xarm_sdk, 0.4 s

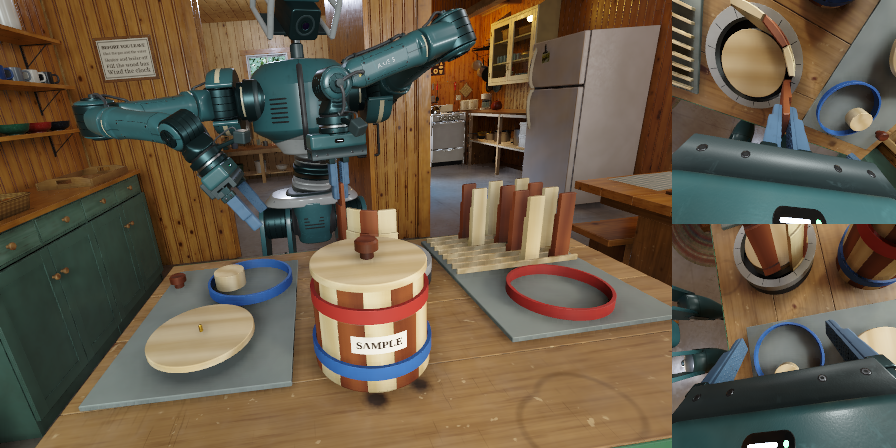R 441 -119 171, 0 55 -84, 100 1 0, 110. L 431 53 196, 0 0 -100, 18 -98 0, 8. Base. Camera 1155 -17 372, -95 7 -32, 10 99 -8
right.set_servo_cartesian([441.4, -118.6, 171.0, -179.9, -33.1, 90.3])
right.set_gripper_position(850)
left.set_servo_cartesian([431.5, 52.7, 196.0, -179.8, 0.1, 10.3])
left.set_gripper_position(62)
base.move(0.0, 0.0, 0.0)

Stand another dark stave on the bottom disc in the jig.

right.set_servo_cartesian([441.4, -118.4, 170.9, -179.9, -33.1, 90.3])
left.set_servo_cartesian([456.6, 53.3, 184.8, -179.8, 0.1, 12.7])
left.set_gripper_position(0)
base.move(0.0, -0.2, 0.0)
